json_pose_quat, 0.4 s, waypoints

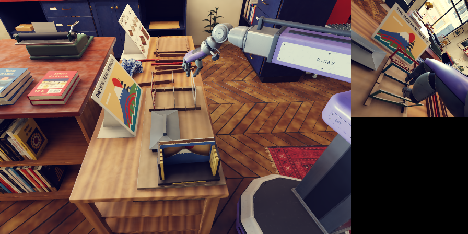R 498 -502 194, -4 -13 -99, 89 -46 3, 14, tips 15 33 122, 21 62 123, 4 62 123, -13 62 119, -28 65 108. Base. Camera 781 266 680, -19 -71 -68, -96 27 -1
{"arm": {"position": [0.498, -0.502, 0.194], "rotation": [0.045, 0.852, 0.519, -0.048], "gripper": 0.014, "thumb": [0.015, 0.033, 0.122], "index": [0.021, 0.062, 0.123], "middle": [0.004, 0.062, 0.123], "ring": [-0.013, 0.062, 0.119], "little": [-0.028, 0.065, 0.108]}, "base": [0.000, 0.000, 0.000]}

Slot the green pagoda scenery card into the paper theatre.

{"arm": {"position": [0.468, -0.544, 0.174], "rotation": [0.031, 0.803, 0.594, -0.042], "index": [0.021, 0.061, 0.123], "middle": [0.004, 0.063, 0.123]}}
